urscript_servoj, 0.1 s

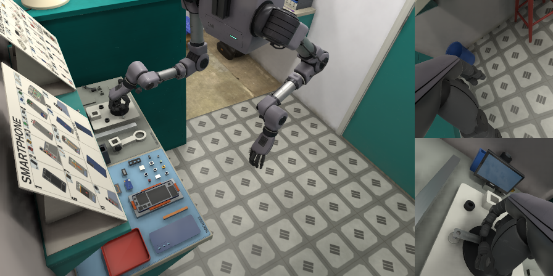R joints -9 -3 107 -20 -62 31, 434 -304 889, 6 1 -100, 88 -47 5, 2, tips 15 34 108, 22 56 109, 5 45 62, -12 43 56, -28 40 51. L joints -57 7 126 0 -51 0, 82 305 826, -33 10 -94, -94 8 34, 96, tips 15 12 123, 26 -105 124, 5 -106 125, -16 -106 122, -40 -102 103. Torso joints 569. Base. Camera 900 721 1857, -50 -46 -73, -72 69 5
servoj([-0.1540, -0.0437, 1.8647, -0.3492, -1.0846, 0.5412]) # right
rq_move(250) # right
set_thumb([0.015, 0.034, 0.108]) # right
set_index([0.022, 0.056, 0.109]) # right
set_middle([0.005, 0.045, 0.062]) # right
set_ring([-0.012, 0.043, 0.056]) # right
set_little([-0.028, 0.040, 0.051]) # right
servoj([-1.0024, 0.1224, 2.1998, -0.0049, -0.8964, -0.0004]) # left
rq_move(0) # left
set_thumb([0.015, 0.012, 0.123]) # left
set_index([0.026, -0.105, 0.124]) # left
set_middle([0.005, -0.106, 0.125]) # left
set_ring([-0.016, -0.106, 0.122]) # left
set_little([-0.040, -0.102, 0.103]) # left
set_torso([0.569])
set_base([0.000, 0.000, 0.0000])

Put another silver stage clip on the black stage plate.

servoj([-0.1552, -0.0439, 1.8632, -0.3470, -1.0806, 0.5376]) # right
rq_move(255) # right
set_thumb([0.016, 0.041, 0.104]) # right
set_index([0.021, 0.049, 0.105]) # right
set_ring([-0.012, 0.043, 0.055]) # right
set_little([-0.027, 0.040, 0.051]) # right
set_base([0.000, 0.000, -0.0002])
